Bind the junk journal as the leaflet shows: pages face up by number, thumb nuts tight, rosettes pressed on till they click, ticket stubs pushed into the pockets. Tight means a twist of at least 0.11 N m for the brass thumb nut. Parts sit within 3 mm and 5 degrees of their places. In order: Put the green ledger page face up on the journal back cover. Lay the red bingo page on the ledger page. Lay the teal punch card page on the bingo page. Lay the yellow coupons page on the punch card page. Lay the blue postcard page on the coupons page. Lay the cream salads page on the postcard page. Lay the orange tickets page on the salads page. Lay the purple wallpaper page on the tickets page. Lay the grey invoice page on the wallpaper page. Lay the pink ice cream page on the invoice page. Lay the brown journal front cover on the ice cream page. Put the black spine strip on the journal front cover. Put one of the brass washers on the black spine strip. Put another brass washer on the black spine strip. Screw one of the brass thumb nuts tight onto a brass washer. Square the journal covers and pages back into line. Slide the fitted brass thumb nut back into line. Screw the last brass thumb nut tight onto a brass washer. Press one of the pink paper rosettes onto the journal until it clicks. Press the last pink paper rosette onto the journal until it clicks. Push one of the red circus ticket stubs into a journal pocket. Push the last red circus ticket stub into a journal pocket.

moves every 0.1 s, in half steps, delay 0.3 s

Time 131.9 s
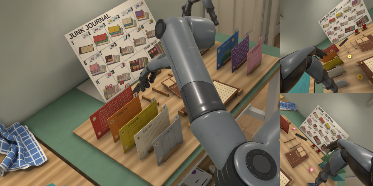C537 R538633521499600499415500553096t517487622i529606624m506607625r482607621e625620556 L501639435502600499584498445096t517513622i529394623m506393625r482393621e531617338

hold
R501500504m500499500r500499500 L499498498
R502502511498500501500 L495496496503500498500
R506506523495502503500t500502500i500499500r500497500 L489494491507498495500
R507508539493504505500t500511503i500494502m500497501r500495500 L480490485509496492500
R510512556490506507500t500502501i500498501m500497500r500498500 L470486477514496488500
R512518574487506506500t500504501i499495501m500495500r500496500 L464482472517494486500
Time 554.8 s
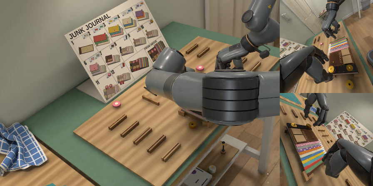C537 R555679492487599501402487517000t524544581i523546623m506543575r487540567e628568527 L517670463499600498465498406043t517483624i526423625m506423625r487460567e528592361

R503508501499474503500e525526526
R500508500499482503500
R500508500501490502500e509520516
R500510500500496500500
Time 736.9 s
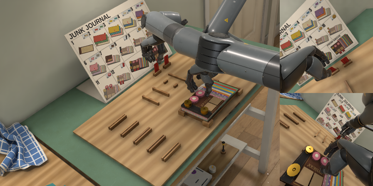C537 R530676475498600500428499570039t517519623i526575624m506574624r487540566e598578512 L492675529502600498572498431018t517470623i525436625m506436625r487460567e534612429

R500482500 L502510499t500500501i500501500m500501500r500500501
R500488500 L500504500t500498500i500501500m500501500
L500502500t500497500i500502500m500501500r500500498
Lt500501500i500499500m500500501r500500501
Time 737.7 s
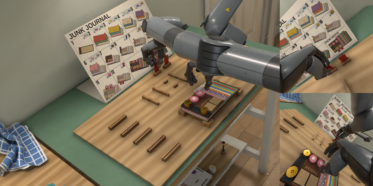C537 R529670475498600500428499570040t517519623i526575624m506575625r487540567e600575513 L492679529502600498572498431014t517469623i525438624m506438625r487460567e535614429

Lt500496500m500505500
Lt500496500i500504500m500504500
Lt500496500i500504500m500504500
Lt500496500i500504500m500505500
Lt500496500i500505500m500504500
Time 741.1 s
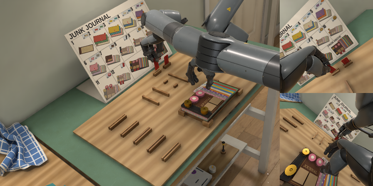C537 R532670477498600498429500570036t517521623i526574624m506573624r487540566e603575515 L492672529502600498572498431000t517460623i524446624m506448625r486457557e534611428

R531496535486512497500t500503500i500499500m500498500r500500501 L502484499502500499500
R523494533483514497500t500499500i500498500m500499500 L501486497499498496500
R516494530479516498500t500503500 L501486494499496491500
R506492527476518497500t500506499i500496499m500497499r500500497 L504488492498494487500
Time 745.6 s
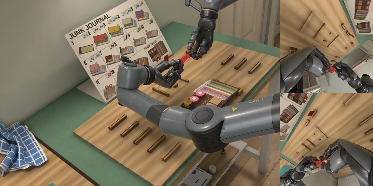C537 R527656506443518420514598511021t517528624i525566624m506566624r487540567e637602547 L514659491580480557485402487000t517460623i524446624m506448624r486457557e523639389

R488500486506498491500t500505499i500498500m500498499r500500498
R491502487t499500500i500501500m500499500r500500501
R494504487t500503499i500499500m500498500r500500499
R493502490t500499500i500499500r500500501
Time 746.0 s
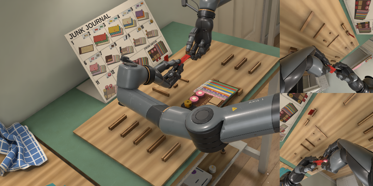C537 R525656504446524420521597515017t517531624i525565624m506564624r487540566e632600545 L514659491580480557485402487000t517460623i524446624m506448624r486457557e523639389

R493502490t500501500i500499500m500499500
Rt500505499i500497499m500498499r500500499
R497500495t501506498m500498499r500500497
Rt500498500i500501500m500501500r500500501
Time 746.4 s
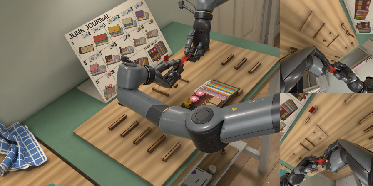C537 R524657501446526420522596517013t517533623i525564624m506562624r487540566e630600545 L514659491580480557485402487000t517460623i524446624m506448624r486457557e523639389

Rt500499500i500500501m500499500r500500501
Rt500502500i500499500m500498500r500500498
Rr500500497
Rt500498501i500498500m500499501r500500502
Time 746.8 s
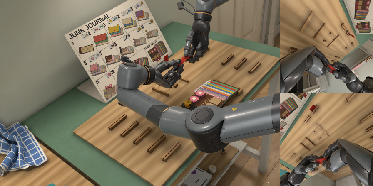C537 R523657500446526420522596517011t517535622i525563624m506561624r487540566e629600545 L514659491580480557485402487000t517460623i524446624m506448624r486457557e523639389

Rt500497501i500500501m500501500r500500503
R501500497t500501500i500498500m500499500r500500501
Rt500497501i500501500m500501500r500500501
Rt500501500i500499500m500498500r500499500
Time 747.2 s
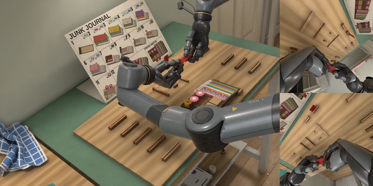C537 R523657500446526420522596517007t517536622i525561624m506559624r487540565e629600545 L514659491580480557485402487000t517460623i524446624m506448624r486457557e523639389

R500498500t499498501m500500501r500500501
Rt500502500i500499500m500499500
Rt500501500i500498500m500498500
Rt500504500i500495500m500495500
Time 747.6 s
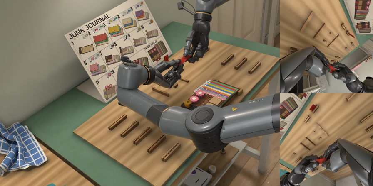C537 R523657500446526420522596517008t517535623i525560625m506559624r487540566e629600545 L514659491580480557485402487000t517460623i524446624m506448624r486457557e523639389

Rt500504500
Ri500495500m500495500
Rt500504500i500495500m500496500
Rt500501500i500499500m500499500
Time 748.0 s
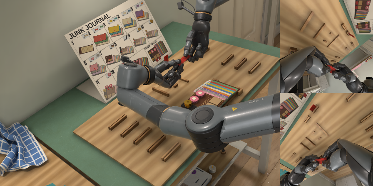C537 R523657500446526420522596517001t517538623i524556625m506555625r487540567e629600545 L514659491580480557485402487000t517460623i524446624m506448624r486457557e523639389

Rt500505498i500498499m500499499r500500499
Rt501508497i500498498m500498498r500500497
Rt501507497i500497498
Rt501507498i500495498m500496498r500500497
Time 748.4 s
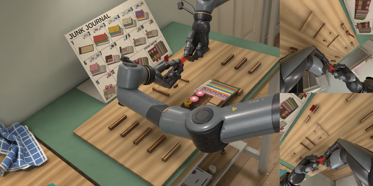C537 R523657500446526420522596516000t517539623i524555625m506553625r487540566e629600545 L514659491580480557485402487000t517460623i524446624m506448624r486457557e523639389

Rr500500497
Rr500500497 Lt501495498i500502499m500503498
Ri500496499r500500497 Lt500498500i500501500m500501500
Lt500501500i500499500m500499500
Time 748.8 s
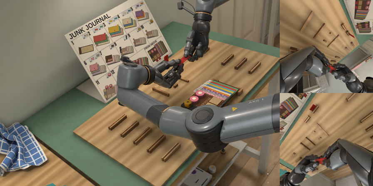C537 R523657500446526420522596516000t517540623i524554624m506553624r487540563e629600545 L514659491580480557485402487000t517460623i524446624m506448624r486457557e523639389

Rr500501497 Lt500501500i500499500m500498500
Lt500501500i500498500
Li500499500
Rr500501498 Lt500502500i500498500m500498500
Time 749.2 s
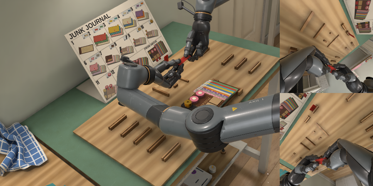C537 R523657500446526420522596517000t517540623i524554625m506553624r487541559e629600545 L514659491580480557485402487000t517462624i524444625m506447625r486457557e523639389

Lt500504500i500497500m500494500r500501503
Lt500504500i500497500r500502506
Lr500503507
Lr500501506
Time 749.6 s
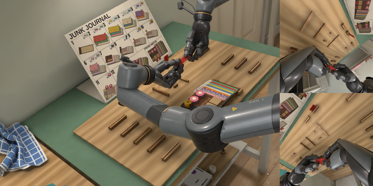C537 R523657500446526420522596516000t517540623i524554625m506553624r487542557e629600545 L514659491580480557485402487004t517464624i524442625m506444624r486457557e523639389

Lt500501500i500499500r500500504
Lt500503500i500497500m500498500
L499500498t500504500i500496500m500496500
L495500496t500502500i500498500m500498500
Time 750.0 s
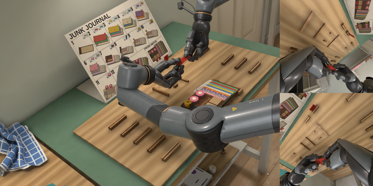C537 R523657500446526420522596516000t517540623i524554625m506553624r487542556e629600545 L514659491580480557485402487010t517466624i525440625m506440624r487459565e523639389

L489502491t500502500i500498500m500497500r500501501
L484502487
L481504486
L481504486t500501500i500499500
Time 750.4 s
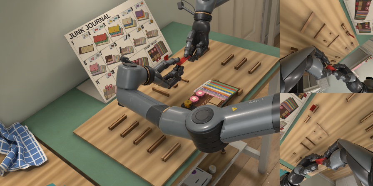C537 R523657500446526420522596516000t517540623i524554625m506553624r487542556e629600545 L513659490580480557485402487016t517469624i525437625m506437624r487459566e523639389

L486504490
L491502494
L495500496
hold
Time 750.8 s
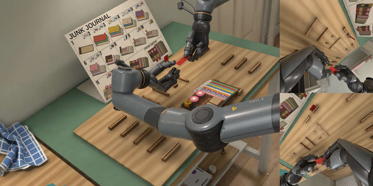C537 R523657500446526420522596517000t517540623i524554625m506553624r487542556e629600545 L509660488580480557485402487018t517470624i525436625m506435624r487460567e523638389

hold
hold
R502500499500502500500 L501500502499500503500
R502500499502504499500 L499500503501502504500
R502502496501506497500 L498498504501504509500
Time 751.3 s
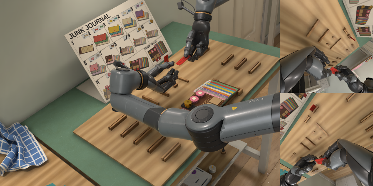C537 R523657500446526420522596517000t517540623i524554625m506553624r487542556e629600545 L508660487580480557485402487019t517470624i525436625m506435624r487460567e523638389

R505502494501510497500 L496498505501506512500
R509502492502516496500 L495498506501508516500
R509500492504520495500 L496496508504510519500
R509502489504524495500 L492494510504512524500
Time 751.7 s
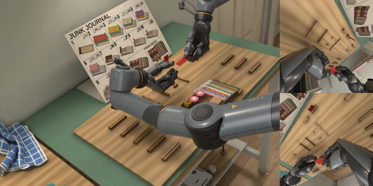C537 R523657500443527423524596516000t517540623i524554625m506553624r487542556e630599545 L507660488582485554490401487019t517471624i525435625m506435624r487460567e522637391

R510502486504526495500e510468493 L491496511505512528500
R513504484504530492500 L491496511503512529500
R516504484504532492500 L492496510503512529500
R515504483504534492500 L492496510503512529500
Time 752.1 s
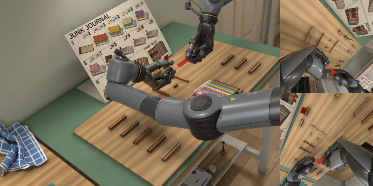C537 R525658498431531434530594513000t517540623i524554625m506553624r487542556e633594544 L506660490588498547507402484019t517471624i525435625m506435624r487460567e522633395

R513504484506534491500 L492496510505514528500t500501500i500499500
R512504482505534489500 L493494512505514528500
R511504480503534491500 L493496512503512529500
R511504480504534492500m500497500r500501500 L492496510503512529500
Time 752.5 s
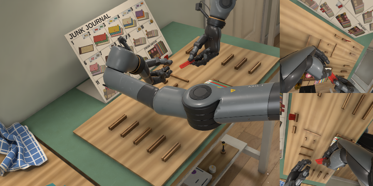C537 R528659495419538455538592508000t517540623i524554625m506553624r487542556e633586541 L504660492591516538526406479019t517471624i525435625m506435624r487460567e522628399

R510504483506534491500 L492496510505512528500
R512504482506534491500 L493496512505512528500
R510504483504532492500 L492496510504512527500
R507502488501520494500e487492487 L496496505501508516500
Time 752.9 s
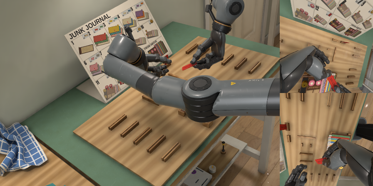C537 R530660492413544477545589500000t517540623i524554625m506553625r486543556e629575533 L502660494589535530543414473020t516471624i525435625m506435624r487460567e521624400

Re499530523
Re506548537
Re506550537
Re507552534
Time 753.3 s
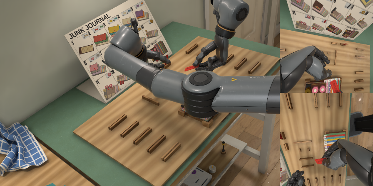C537 R531661490412548492548588495000t517540623i524554625m506552625r486543556e625573530 L501660495585545525552420469020t516471624i525435625m506435624r487460567e521621401

Re504554531
Re505556528
Re504556527
Re504558524
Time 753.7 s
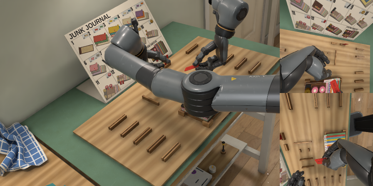C537 R531661490413548491548587495000t517540623i524554625m506552625r486543556e627584538 L501660495585545525552420469020t516471624i525435625m506435624r487460567e521621401

Re502558521
R502500496503504501500m500497498e497550514 L501500502501502504500m500499500
R508502487504514499500 L497500507503506515500
R513508477504522499500 L496498512504510524500
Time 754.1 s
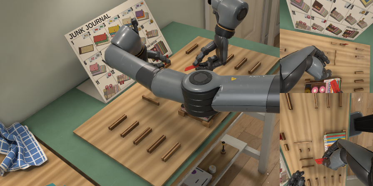C537 R531661490413548491548587495000t517540623i524554625m506552625r486543556e627596543 L501660495585545525552420469020t516471624i525435625m506435624r487460567e521621401

R515508468504524499500 L496496515505512528500
R516510463506522501500 L497500517503514529500
R518512459507520503500 L498500518503514529500
R519514458506516505500 L499500520505512528500
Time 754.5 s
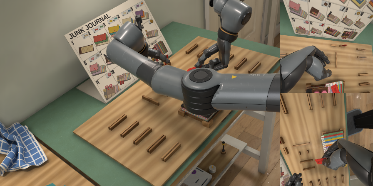C537 R533662486413548505548587491000t517540623i524554625m506552625r486543556e623598542 L500660497579557521561430463020t516471624i525435625m506434624r487460567e521619401

R522516454506512508500 L499502520505512528500
R524518450507510510500 L501502519503514529500
R525518449507510510500 L501500519503514529500
R525516449507510510500 L499500520505512528500
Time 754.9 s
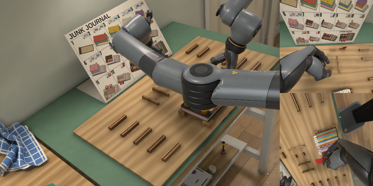C537 R537665477412544518543590490000t517540623i524554625m506552625r486543556e614596537 L499661501567573516570445455020t516471624i525435625m506434624r487460567e522616402

R524516447508508509500 L499500520505512528500
R524518447508508509500 L501502519505512528500
R523518448508508512500 L501502519505512528500
R521518449508508512500e446506435 L499502520505512528500
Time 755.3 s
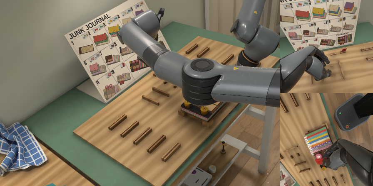C537 R543669465410535527534594493000t517540623i524554625m506552625r486543556e602596528 L498662506549586512576464445020t516471624i525435625m506434624r487460567e522613403

R521518449507508510500 L499502520505514528500
R520518452506508508500 L501502519505514528500
R518518459506508508500 L500502517504510527500
R515518465506506508500 L501502516503508522500
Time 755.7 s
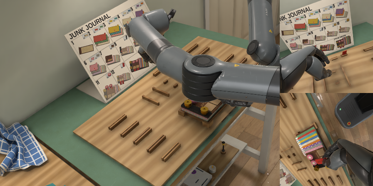C537 R547672456410527534527596496000t517540623i524554625m506552625r486543556e590598515 L497662510533594511576480438020t516471624i525435625m506434624r487460567e522611403

R512520472503504505500 L503502512502508518500
R509518477502504503500 L501502509502506513500
R506518484502502503500 L499502506501504509500
R503516491
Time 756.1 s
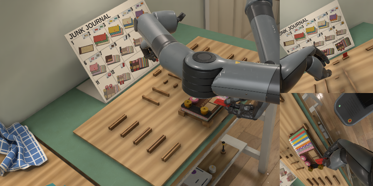C537 R550676448410520539521598498000t517540623i524554625m506552625r486543556e583602503 L497663513518598511573495432020t516471624i525435625m506434624r487460567e522610404

R501514497501500502500
R500510500
R500508500
R500506500
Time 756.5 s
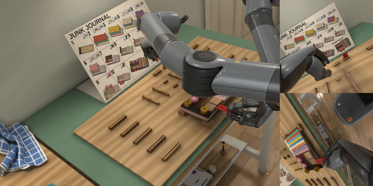C537 R551680446410518540519598499000t517540623i524554625m506552625r486543556e581605499 L496663514514598511572498430020t516471624i525435625m506434624r487460567e523609404

hold
R500502500
hold
hold
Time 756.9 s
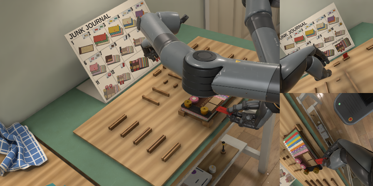C537 R551681446410518540519598500000t517540623i524554625m506552625r486543556e581606498 L496663514514598511572498430020t516471624i525435625m506434624r487460567e523609404

R498500501
hold
R497502502
R498502504500498500500
R498502504
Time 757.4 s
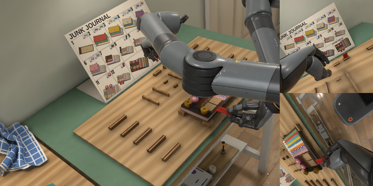C537 R551681446410518540519598500000t517540623i524554625m506552625r486543556e581606499 L496663514514598511572498430020t516471624i525435625m506434624r487460567e523609404

R497504502503496501500
R496504501
R497504499
R498502501500498500500
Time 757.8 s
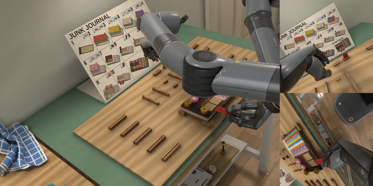C537 R550682447410517539519598501000t517540623i524554625m506552625r486543556e581606499 L496663514514598511572498430020t516471624i525435625m506434624r487460567e523609404

hold
hold
R500500500
hold
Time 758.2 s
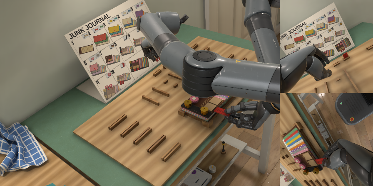C537 R549682447409517538519598501000t517540623i524554625m506552625r486543556e581606499 L496663514514598511572498430020t516471624i525435625m506434624r487460567e523609404

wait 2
R500502500
R502504499501500502500
R501504497
R499504498504500502500
R498504501
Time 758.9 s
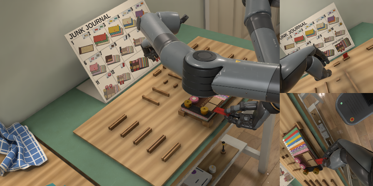C537 R549683447409517538519598501000t517540623i524554625m506552625r486543556e581606499 L496663514514598511572498430020t516471624i525435625m506434624r487460567e523609404

R498502501
R498502504
R496500505
R496500505m500496498
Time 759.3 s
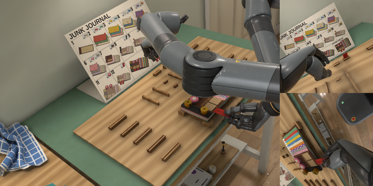C537 R549684447409515538518598503000t517540623i524554625m506552625r486543556e581606498 L496663514514598511572498430020t516471624i525435625m506434624r487460567e523609404

R495500503
R495500503
hold
R499500503
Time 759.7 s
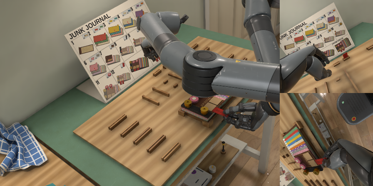C537 R548684448409515538518598503000t517540623i524554624m506552625r486543556e581606498 L496663514514598511572498430020t516471624i525435625m506434624r487460567e523609404

hold
hold
hold
R498500501
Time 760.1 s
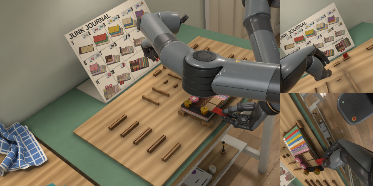C537 R547684448409515538518598503000t517540623i524554624m506552625r486543556e581606499 L496663514514598511572498430020t516471624i525435625m506434624r487460567e523609404

hold
R497500502
R495500506
R493500507
R495498506
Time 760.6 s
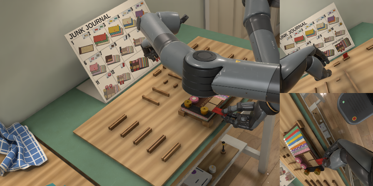C537 R547684448409515538518598503000t517540623i524554624m506552625r486543556e581606499 L496663514514598511572498430020t516471624i525435625m506434624r487460567e523609404

R495498506
R492500506
R492500506
R495500506
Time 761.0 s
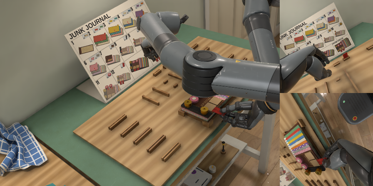C537 R546684450409515538518598503000t517540623i524554624m506552625r486543556e582605501 L496663514514598511572498430020t516471624i525435625m506434624r487460567e523609404

R495500506
R493500505
R495500503
hold
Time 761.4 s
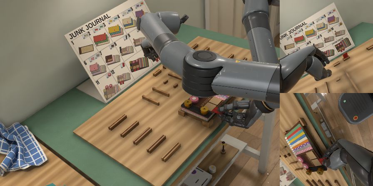C537 R544684451409515538518598503000t517540623i524554624m506552625r486543556e582605502 L496663514514598511572498430020t516471624i525435625m506434624r487460567e523609404

hold
hold
Rt500503499i500498500m500498499
Rt500501500i500499500m500499500
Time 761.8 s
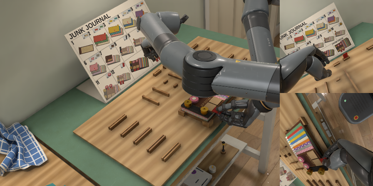C537 R543684452409515538518598503000t517540623i524554624m506552625r486543556e583605502 L496663514514598511572498430020t516471624i525435625m506434624r487460567e523609404

Rt500499500i500501500m500501500
Rt500498500i500502500m500502500
hold
Ri500501500
Rt500497500i500503500m500505500r500499502
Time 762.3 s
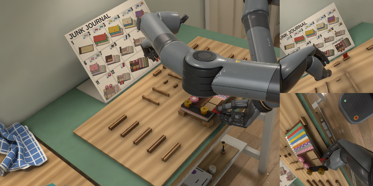C537 R543684452409515538518598503000t517538624i524555625m506553625r486543556e583605502 L496663514514598511572498430020t516471624i525435625m506434624r487460567e523609404

Rr500499505
Rr500499505
Rr500499505
Rt500499500i500501500m500501500r500499505
